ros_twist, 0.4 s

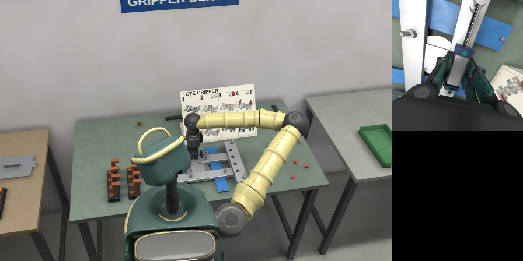R 607 -127 75, 1 -1 -100, 100 9 1, 29. Base. Camera -804 12 1568, 73 -8 -68, -9 -100 2

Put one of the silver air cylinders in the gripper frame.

twist: {linear: {x: 0.000, y: -0.001, z: -0.021}, angular: {x: 0.00, y: 0.00, z: 0.00}}
gripper: {position: 0.020}
cmd_vel: {linear: {x: 0.000, y: 0.000}, angular: {z: 0.000}}
